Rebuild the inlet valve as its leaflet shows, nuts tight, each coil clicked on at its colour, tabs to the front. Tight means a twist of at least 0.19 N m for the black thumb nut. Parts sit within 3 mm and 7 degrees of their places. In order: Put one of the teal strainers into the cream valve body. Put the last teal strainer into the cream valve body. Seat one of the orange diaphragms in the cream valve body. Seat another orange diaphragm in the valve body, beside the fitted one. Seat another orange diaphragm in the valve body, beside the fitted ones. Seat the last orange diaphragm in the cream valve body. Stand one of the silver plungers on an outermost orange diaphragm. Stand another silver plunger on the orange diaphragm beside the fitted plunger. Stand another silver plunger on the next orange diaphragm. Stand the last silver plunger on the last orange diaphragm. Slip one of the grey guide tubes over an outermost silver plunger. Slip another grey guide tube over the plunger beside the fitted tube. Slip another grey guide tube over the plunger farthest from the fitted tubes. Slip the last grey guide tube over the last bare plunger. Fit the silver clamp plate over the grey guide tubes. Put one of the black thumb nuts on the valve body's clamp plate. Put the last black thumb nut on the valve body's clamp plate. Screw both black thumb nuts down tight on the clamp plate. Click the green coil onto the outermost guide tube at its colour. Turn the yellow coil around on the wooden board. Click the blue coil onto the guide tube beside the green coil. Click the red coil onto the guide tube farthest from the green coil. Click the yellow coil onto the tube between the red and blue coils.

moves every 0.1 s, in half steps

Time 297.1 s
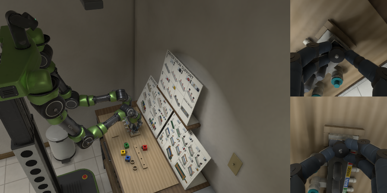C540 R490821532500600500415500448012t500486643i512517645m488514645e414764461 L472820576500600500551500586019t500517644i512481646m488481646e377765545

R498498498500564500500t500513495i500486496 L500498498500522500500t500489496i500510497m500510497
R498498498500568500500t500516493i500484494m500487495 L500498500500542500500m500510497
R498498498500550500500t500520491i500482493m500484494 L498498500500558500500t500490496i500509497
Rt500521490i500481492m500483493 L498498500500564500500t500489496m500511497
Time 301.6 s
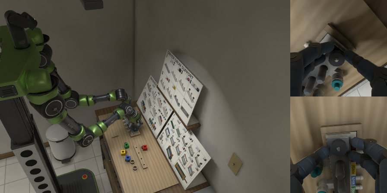C540 R490821533500600499411500455030t500477645i512526647m488522646e415763462 L470820577499600500552501586019t500515644i512485646m488472648e377765545

R502500496502470500500t500507500i500487499 L508498496500540498500t500476488i500518493m500530490
Rt500505500i500489500m500499500 L502500496500556498500t500480489
R500500498500504500500t500505498i500495498m500495498 L500500494500564498500m500522492
R502502496500524500500t500516494i500486495m500487495 L498506494500566500500t500486494i500503499
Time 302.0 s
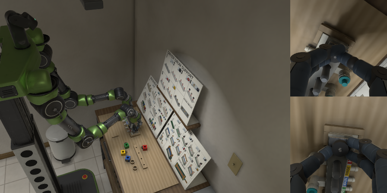C540 R490820532500600500417500444020t500483646i512522648m488518647e415763461 L472819576500600500574500568000t500506640i512502639m488482646e375766545

R502502496500546500500t500524488i500478491m500479492 L498506496500562500500t500487494m500521492
R500502496500562500500t500524487i500478491m500481492 L496506498500544500500t500489495i500498501m500519493
R498500496500570498500t500521489 L494506498500524500500t500490496i500497502m500518493
R496500496500572498500t500518491i500482493m500488495 Lt500493498i500495503m500517494
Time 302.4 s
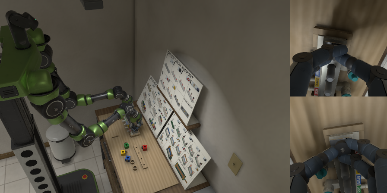C540 R491820532500600500404500473001t500492642i512518646m488502641e415763463 L473819576502600501589498545000t500502639i512504639m488484646e372766546

R494500494500574500500t500516492i500481493m500496499 Lt500495499i500494503m500515495
R494500494498574500500t500515492m500506504 Lt500497500i500493504m500513496
R494502494498570500500t500514493i500482493m500509505 Lt500499500i500492504m500512496
R492504496498550500500t500513494i500482493m500509505 Lt500500501i500491505m500510497
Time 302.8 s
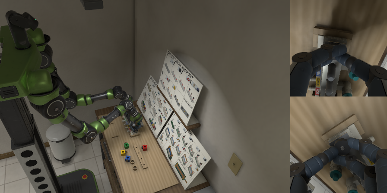C540 R491820532501600500401501515001t500491642i512521648m488498640e418760468 L473819576502600501590498544000t500503640i512503639m488483647e372766546

Rt500512495i500482493m500509504 Lt500502501i500489505m500509497
Rt500510496m500503501 Lt500503502i500488505m500508497
Rt500510496i500482494 Lt500503502m500507497
Lt500504503i500487506m500507498
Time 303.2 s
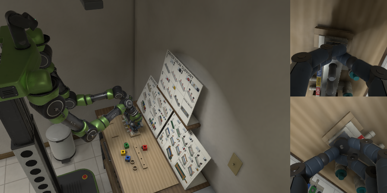C540 R491819532502600500403501526002t500492642i512522648m488500641e418760470 L473819576501600500590499544000t500505641i512502640m488482648e372766546

Rt500508497i500486496m500501501 Lt500503502i500491505m500506499
Rt500503499i500495499m500501500 Lt500501500i500497501m500503499
Rt500499500i500501500 Li500499500m500501500
Rt500498500i500502499m500502500 Lt500502500i500498500m500499499
R492510496500494504500t500496501i500503500m500504501 L492510502498496502500t500504501i500495501m500499499
